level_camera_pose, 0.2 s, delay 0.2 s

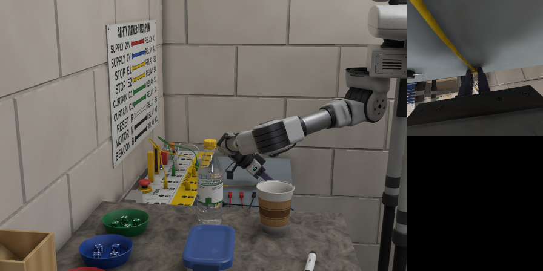R 247 624 1748, 73 67 11, -15 0 99, 12. Base. Camera 641, 0 25 97, 100 0 0
R562656687573567511485500599012 B500500500

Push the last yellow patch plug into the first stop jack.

R557642684568573509486500599000
